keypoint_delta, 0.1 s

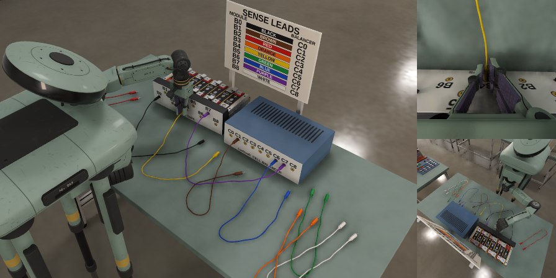R -109 1082 1397, -1 100 1, -80 -1 59, 10. Base. Camera 1138, 0 67 75, 100 0 0

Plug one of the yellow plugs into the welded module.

R500500499512500491488500509 B500500500
